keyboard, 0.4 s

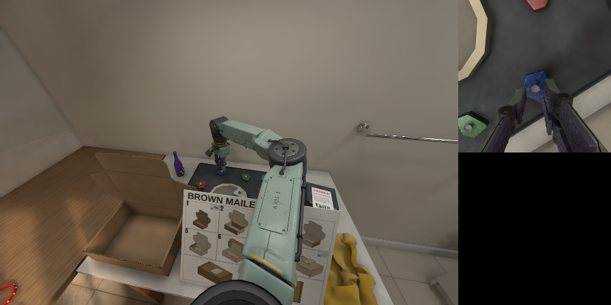R -40 562 607, 1 100 0, -66 1 76, 22. Base. Camera 1360, 0 61 79, 100 0 0

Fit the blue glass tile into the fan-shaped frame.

> d1 f14
